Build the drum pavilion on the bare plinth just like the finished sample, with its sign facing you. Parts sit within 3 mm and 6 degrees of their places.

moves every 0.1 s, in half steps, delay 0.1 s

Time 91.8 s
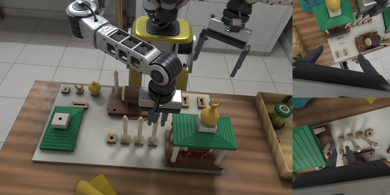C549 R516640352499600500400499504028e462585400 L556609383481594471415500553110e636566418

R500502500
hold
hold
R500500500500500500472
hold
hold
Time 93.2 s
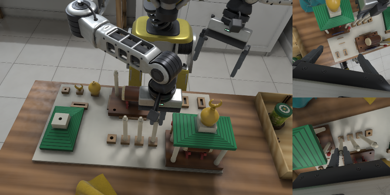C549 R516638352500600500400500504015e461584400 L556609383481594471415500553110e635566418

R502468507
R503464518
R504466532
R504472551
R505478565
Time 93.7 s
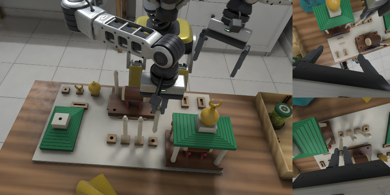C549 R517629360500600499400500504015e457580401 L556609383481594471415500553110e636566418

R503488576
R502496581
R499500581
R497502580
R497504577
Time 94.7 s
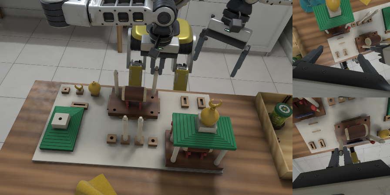C549 R516629397500600499400500504015e445581405 L556609383481594471415500553110e636566418

R499518510
R500516503
R500514500
R501512498
R501508498
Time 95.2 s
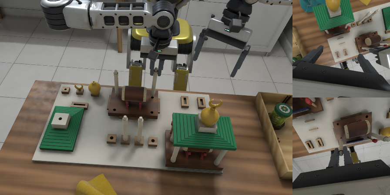C549 R516634399499600500400499504015e444583405 L556609383481594471415500553110e636566418

hold
hold
R500500500
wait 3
R500502500
Re496494502
R500504500
R500506500
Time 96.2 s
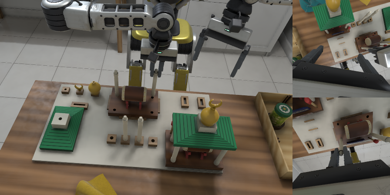C549 R516634399500600500400500504015e444583405 L556609383481594471415500553110e635566418

R500510500
R500510500
R500506500
R500504500
hold
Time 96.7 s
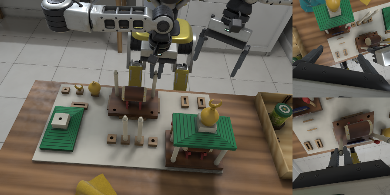C549 R516636399499600500400499504015e444584405 L556609383481594471415500553110e635566418

hold
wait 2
R499502502
R499506502
R500508500
R500508500
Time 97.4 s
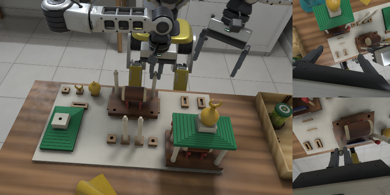C549 R516638399500600500400500504015e444585405 L556609383481594471415500553110e636566418

R500508500
R500506500
R500504500
hold
R500502500
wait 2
R500502500500500500514
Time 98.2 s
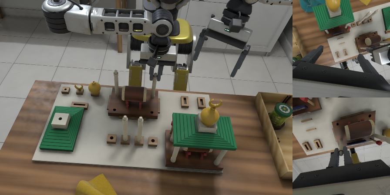C549 R516639399500600500400500504015e444586405 L556609383481594471415500553110e635566418

hold
hold
hold
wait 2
R500496500
R501490498
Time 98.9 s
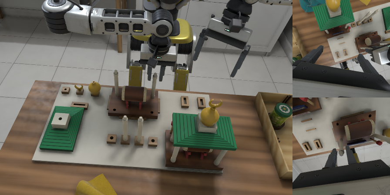C549 R516639399500600500400500504029e444586405 L556609383481594471415500553110e635566418

R501480498
R500470500
R500462497
R498460490
R494462476
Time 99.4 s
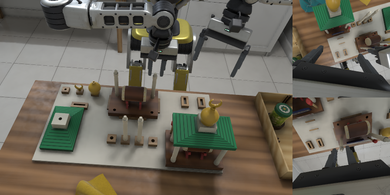C549 R516631398500600500400500504029e444581405 L556609383481594471415500553110e635566418

R490468460
R483478440
R480486422
R478494412
R478498410
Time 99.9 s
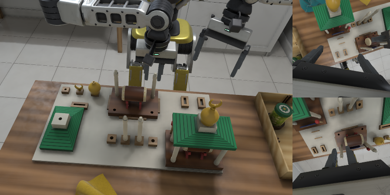C549 R511625380500600500400500504029e444579405 L556609383481594471415500553110e635566418

R477502407
R477504407
R478508415
R482512426
R488522447
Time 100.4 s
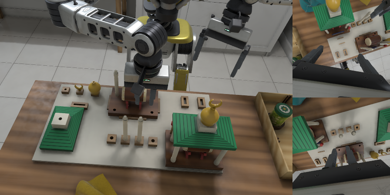C549 R505626357500600501400500504029e450580402 L556609383481594471415500553110e635566418

R493532468
R497538485
R500536494
R500532500
R502530501
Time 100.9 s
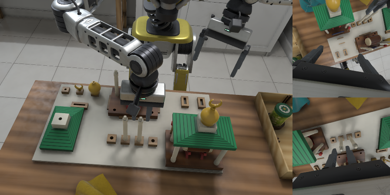C549 R504635352500600500400500504029e452584402 L556609383481594471415500553110e635566418

R502526501
R500520500
R500514500
R500508500
hold
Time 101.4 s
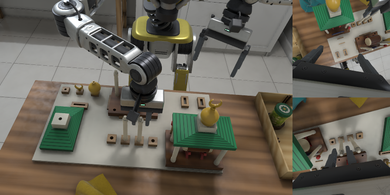C549 R504640352500600500400500504029e452586402 L556609383481594471415500553110e635566418

R500500500
hold
hold
hold
R500500500500500500471
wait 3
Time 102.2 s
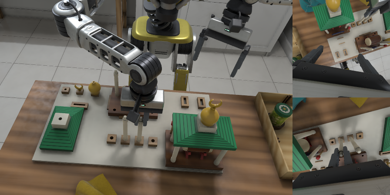C549 R504640352500600500400500504015e452586402 L556609383481594471415500553110e636566418

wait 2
R500496500
R500492500
R500486500
R499482502
R502474504
R505468510
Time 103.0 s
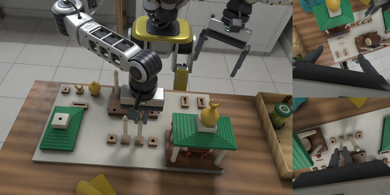C549 R504637353499600500400500504015e452584402 L556609383481594471415500553110e635566418

R511464520
R518464531
R526470543
R531478556
R532488567e492488503
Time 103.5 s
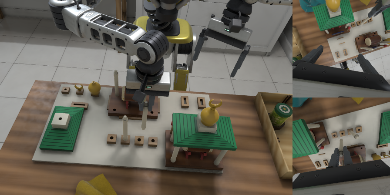C549 R509628361499600499400499504015e450580402 L556609383481594471415500553110e636566418

R529498570
R521506565
R513510556
R507514541
R502516525
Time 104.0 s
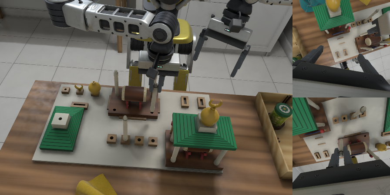C549 R515629378500600499400500504015e448580403 L556609383481594471415500553110e635567418

R501518511
R500518503
R502516501
R502512501
R500508500
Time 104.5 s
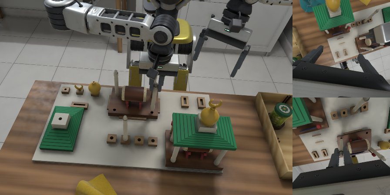C549 R515633380500600500400500504015e447583403 L556609383481594471415500553110e635567418

R500504500
R500502500
hold
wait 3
R500502500
hold
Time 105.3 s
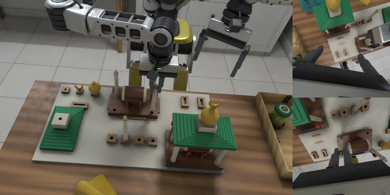C549 R515634380500600500400500504015e447583403 L556609383481594471415500553110e635567418

R500504500
R501506498
R500508500
R500508500
R498508499
